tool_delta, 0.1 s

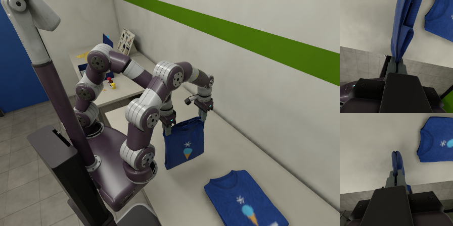R 139 687 805, 0 100 0, 52 0 -85, 9. L -46 673 696, 0 100 0, 52 0 -85, 9. Base. Camera 1034, -3 63 78, 100 5 0

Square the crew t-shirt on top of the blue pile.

R501500487500500500497 L501500487500500500495 B500500500
